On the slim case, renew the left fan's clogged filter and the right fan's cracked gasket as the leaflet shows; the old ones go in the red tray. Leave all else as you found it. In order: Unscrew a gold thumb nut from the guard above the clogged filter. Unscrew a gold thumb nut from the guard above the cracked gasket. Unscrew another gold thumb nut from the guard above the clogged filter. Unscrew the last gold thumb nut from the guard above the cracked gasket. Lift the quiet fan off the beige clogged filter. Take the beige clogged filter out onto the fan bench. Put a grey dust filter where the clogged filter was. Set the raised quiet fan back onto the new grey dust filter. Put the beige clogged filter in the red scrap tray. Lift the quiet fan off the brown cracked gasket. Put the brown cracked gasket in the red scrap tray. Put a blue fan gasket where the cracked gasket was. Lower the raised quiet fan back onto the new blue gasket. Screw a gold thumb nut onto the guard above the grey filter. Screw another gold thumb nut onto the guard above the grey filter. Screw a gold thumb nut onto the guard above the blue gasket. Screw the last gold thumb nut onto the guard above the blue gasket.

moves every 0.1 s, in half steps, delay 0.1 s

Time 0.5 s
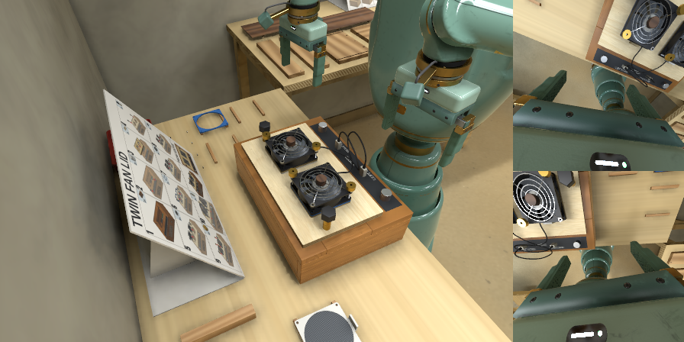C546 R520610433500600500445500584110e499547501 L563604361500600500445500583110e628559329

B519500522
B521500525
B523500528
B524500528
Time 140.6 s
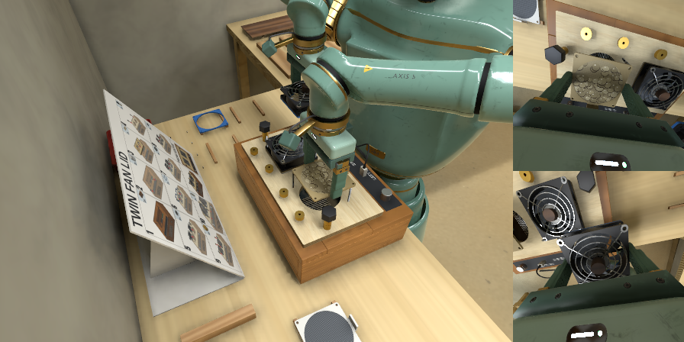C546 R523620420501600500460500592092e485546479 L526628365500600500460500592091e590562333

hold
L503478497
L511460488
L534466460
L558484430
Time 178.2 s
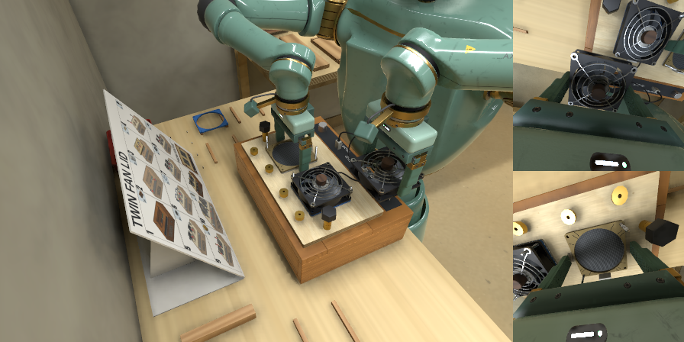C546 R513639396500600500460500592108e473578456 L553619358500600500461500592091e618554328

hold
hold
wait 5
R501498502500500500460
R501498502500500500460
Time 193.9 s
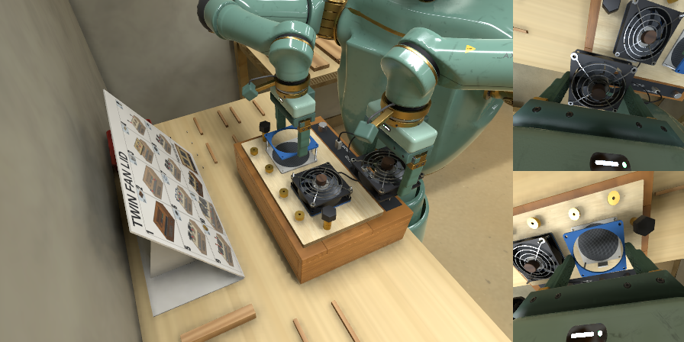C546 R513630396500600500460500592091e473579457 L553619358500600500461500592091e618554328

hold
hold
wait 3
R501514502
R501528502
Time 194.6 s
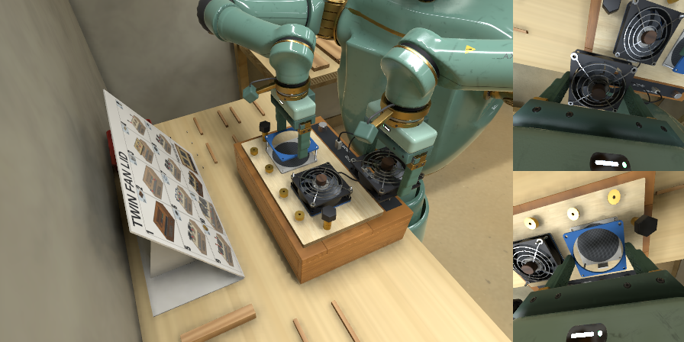C546 R513631396500600500460500592091e473580456 L553619358500600500461500592091e618554328

R501532502
R501530502
R501522502
R500512500
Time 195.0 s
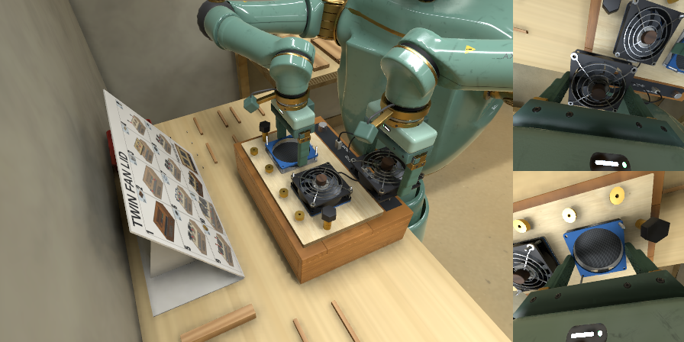C546 R513638396500600500460500592091e472584456 L553619358500600500461500592091e618554328

hold
R500500500500500500516
hold
hold
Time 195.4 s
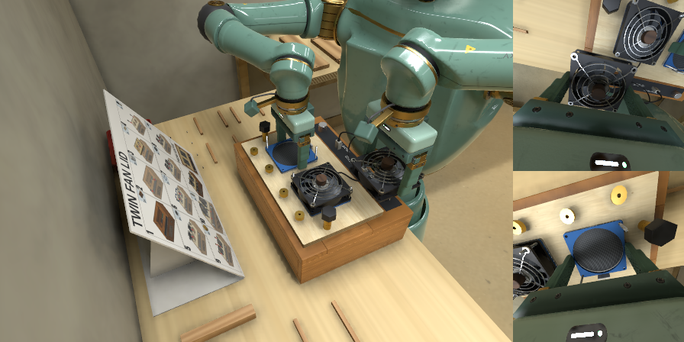C546 R513639396500600501460500592105e472585456 L553619358500600500461500592091e618554328

hold
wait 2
R500482500 L491500511
R498462501 L479500521
R498446501e505466503 L468498531
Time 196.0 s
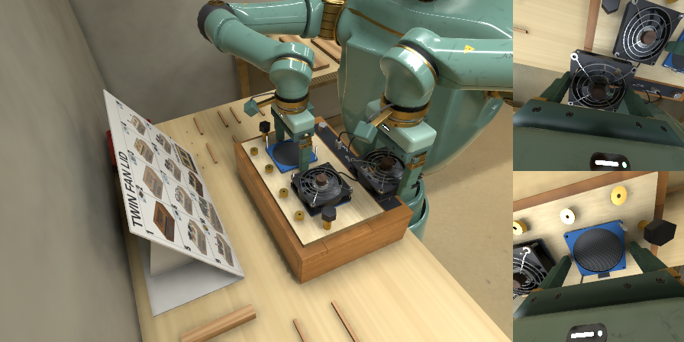C546 R513636396500600500460500592107e473582456 L551619359500600500461500592091e614553329

R500434506500494500484e505466506 L464496537
R494434521500464500500 L459496541
R486444542500430500465 L455496542
R468468570500410500500 L455500542
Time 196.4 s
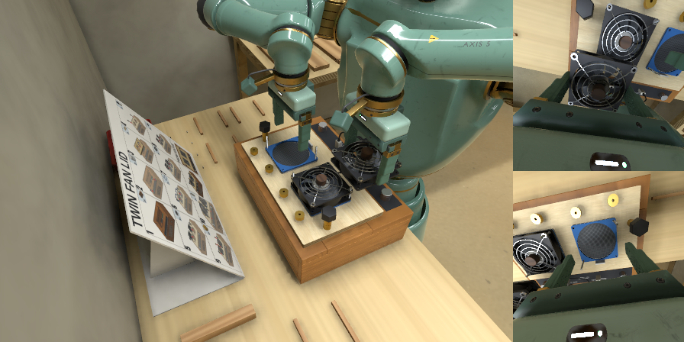C546 R512623399500600500443500582076e472577461 L543619367501600500461500592091e603551334

R454490593500404500481e473542590 L458502543
R450500607500402500500e478552605 L459500541
R452502612501402502483e490536616 L460496543
R458500604503406503500e502512618 L460496543
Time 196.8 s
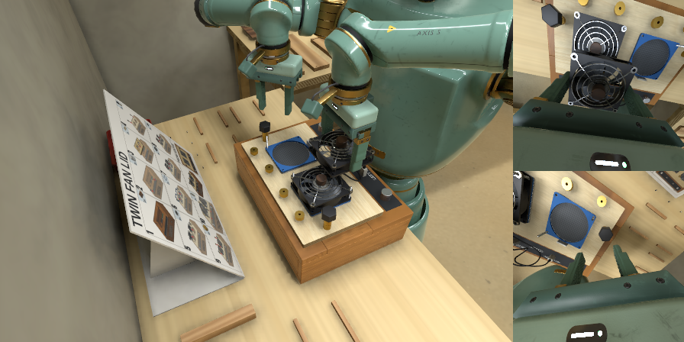C546 R502620419500600499403501523039e468585484 L533619376501600500461500592091e592550340

R463496591503412500493e513502609 L460498543
R471498570503432500500e516502582 L459498541
R481500548503454500500e513500555 L458496543
R491500524503476500500 L458498543
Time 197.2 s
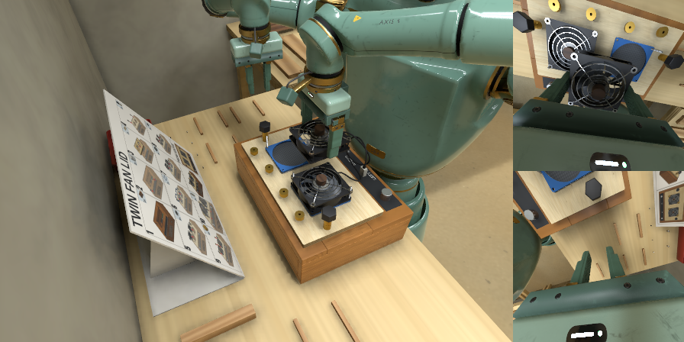C546 R495620437500600499406500467029e471586503 L524619386501600500461501592091e582550348

R498500507 L459500541
L465502536
L471506531
L479516521
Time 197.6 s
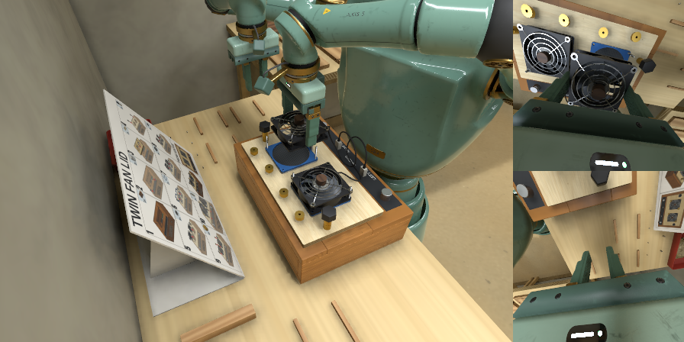C546 R494620439500600500408500460029e471586504 L515619394501600500461500592091e574552356

L488526511
L497528503
L501524502
L503512500
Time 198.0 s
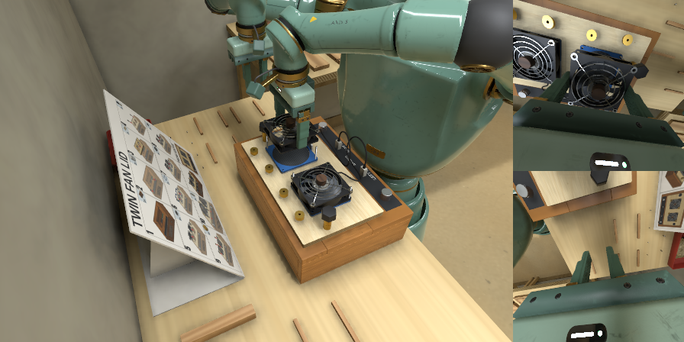C546 R494620439500600500408500460029e471586504 L513625396500600500461500592091e571555357

hold
hold
L501498502
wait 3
L502502499
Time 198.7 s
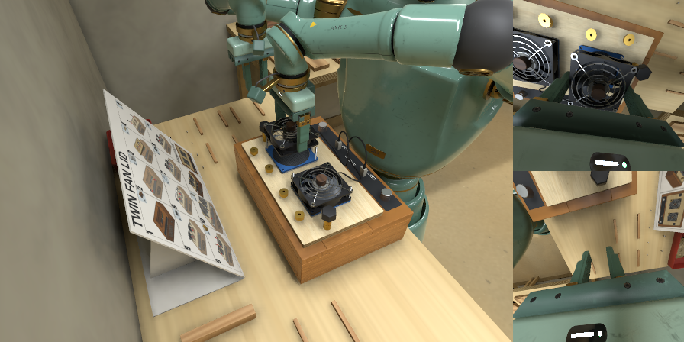C546 R494620439500600500408500460029e471586504 L513626396500600500461500592091e571555357

L500506497
L500510497
L502514499498498501500
L501510502
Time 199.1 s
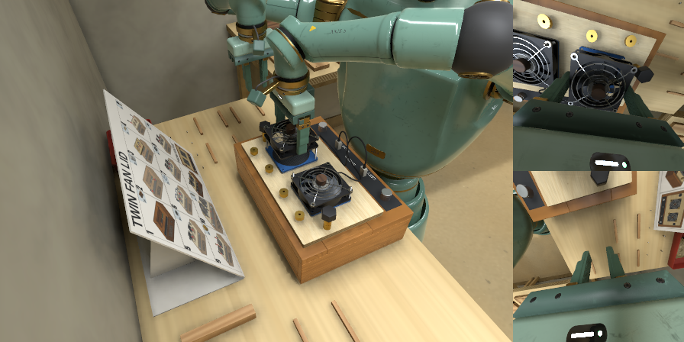C546 R494620439500600500408500460029e471586504 L513628396500600500460500592091e571556356

L500504500500500500500
hold
L501498502
hold
hold
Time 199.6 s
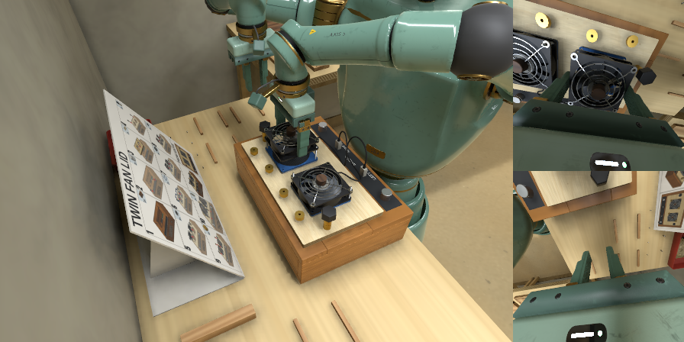C546 R494620439500600500408500460029e471586504 L513629396500600500460500592091e571557356

hold
L500510500
L499520498
L499526498e491510502
L499524498e494506502
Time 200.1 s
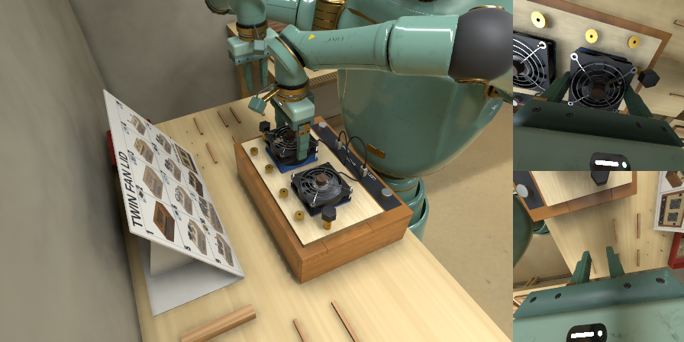C546 R494620439500600500408500460029e471586504 L513633396500600500460500592091e570558356

L499518498
L499514498
hold
L499502498500498500516
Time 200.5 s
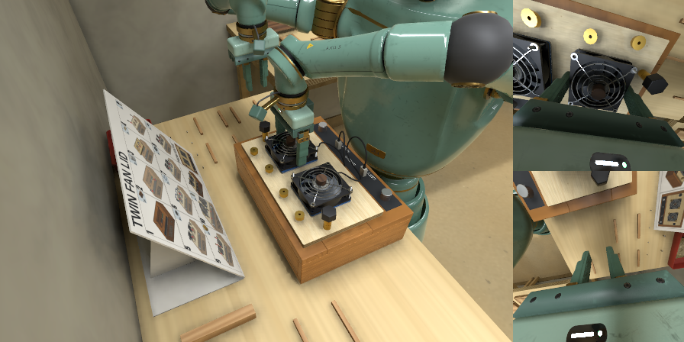C546 R494620439500600500408500460029e471586504 L513636396500600500461500592091e569560356

hold
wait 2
R501498502
hold
hold
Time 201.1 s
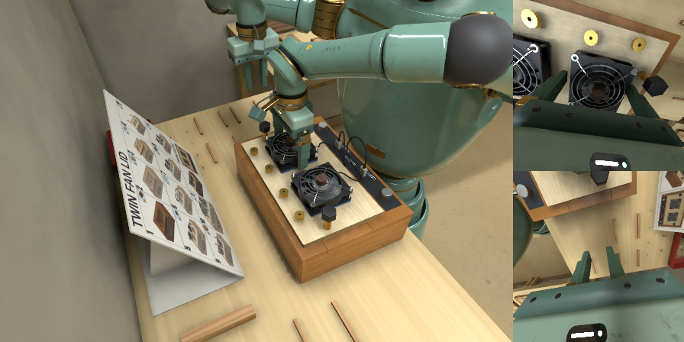C546 R494620439500600500408500460029e471586504 L512636396500600500460500592107e569560356

L500484500
L500468500
L500454500
L500446494500500500477
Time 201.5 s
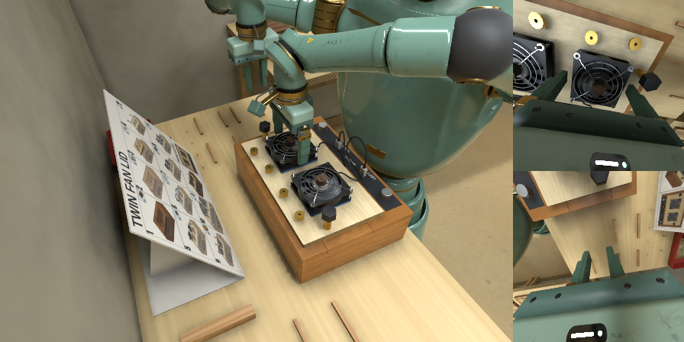C546 R494620439500600500408500460029e471586504 L512630396500600500460500592107e570557356

L499450477
L496464453500502500460
L492486427500502500475
L487502413500500500471
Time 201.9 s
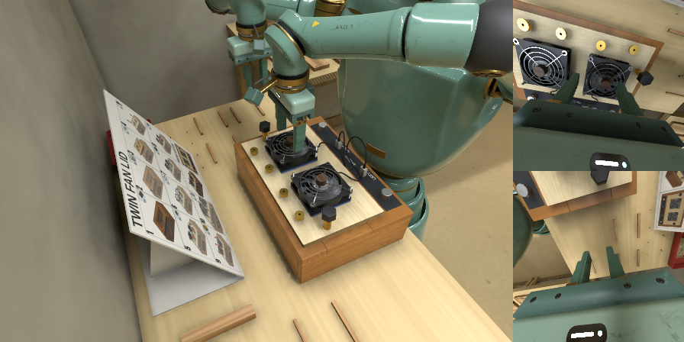C546 R494620439500600500408500460029e471586504 L511622386500600500461500592059e574555352

L485508410
L484508415499500498491
L486506435
L489506457498500501500
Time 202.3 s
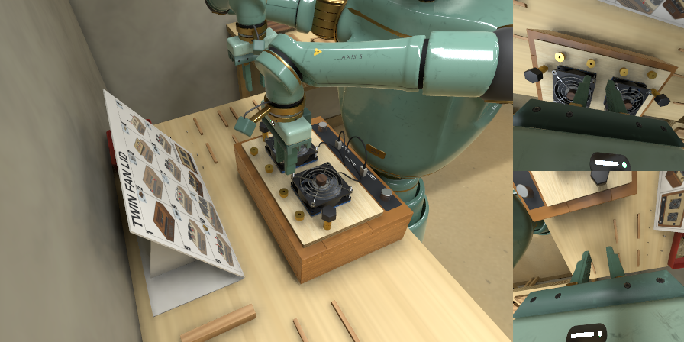C546 R494620439500600500408500460029e471586504 L508624368501600500460500592029e576561346

L494502478
hold
hold
hold
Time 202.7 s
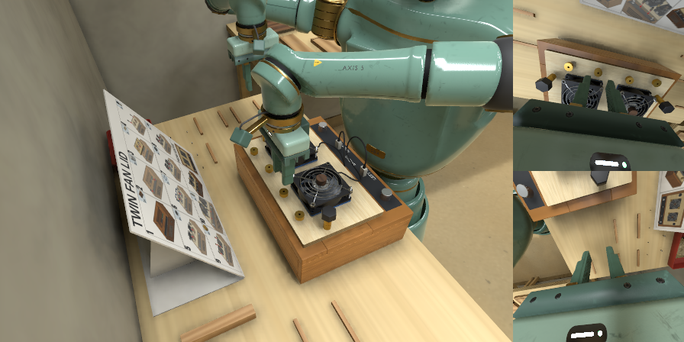C546 R494620439500600500408500460029e471586504 L507624365500600500460500592029e576562345

hold
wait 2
L503518500
L506536500
L503546500
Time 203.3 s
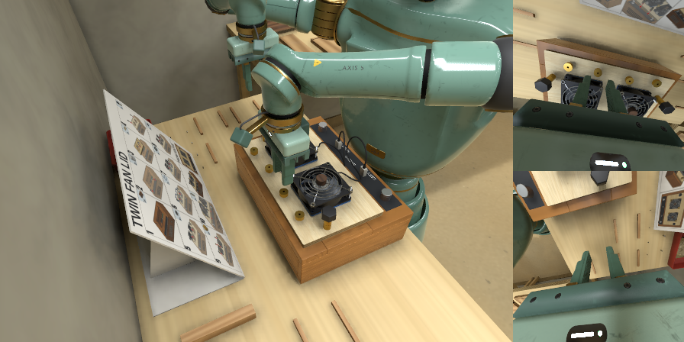C546 R494620439500600500408500460029e471586504 L507627365500600499460500592029e576564344

L500548500
L500542500
L503530500
L503514500
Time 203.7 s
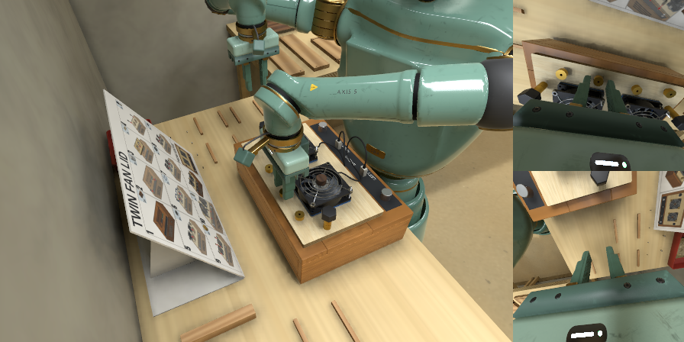C546 R494620439500600500408500460029e471586504 L507637365500600500460500592029e574568342

hold
hold
L500500500500500500471
hold
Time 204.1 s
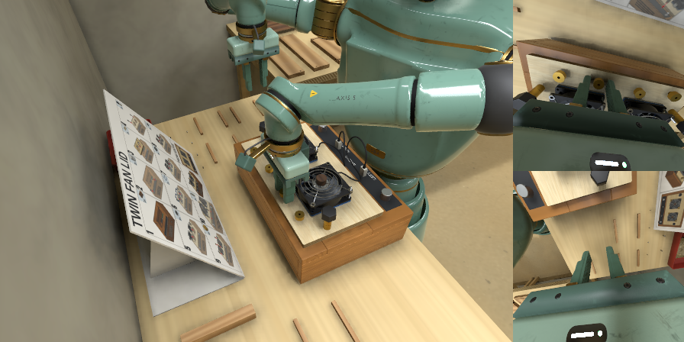C546 R494620439500600500408500460029e471586504 L507638365500600500460500592024e574569342

hold
L501498502
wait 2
L501480502e501484507
L501462502
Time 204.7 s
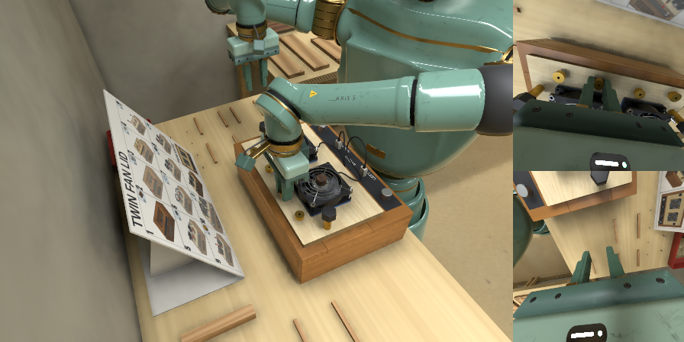C546 R494620439500600500408500460029e471586504 L507637365500600500460500592016e575567343

L500448500
L500442500500494500500
L504448505500460500500
L511464512500424500500e510466515
